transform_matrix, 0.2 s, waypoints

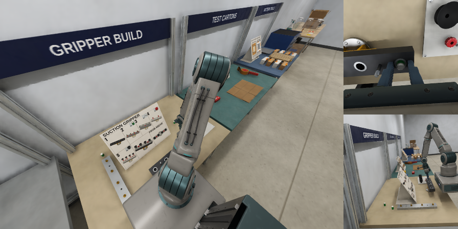R 223 -256 100, -17 0 -98, 0 -100 0, 30. Base. Camera -17 96 826, 51 -46 -73, -67 -74 0
matrix: 0.985 -0.003 -0.174 0.223 -0.002 -1.000 0.004 -0.256 -0.174 -0.004 -0.985 0.100; gripper: 0.030
base: 0.000 0.000 0.000

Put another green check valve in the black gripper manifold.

matrix: 0.985 -0.002 -0.173 0.225 -0.002 -1.000 0.003 -0.257 -0.173 -0.003 -0.985 0.114
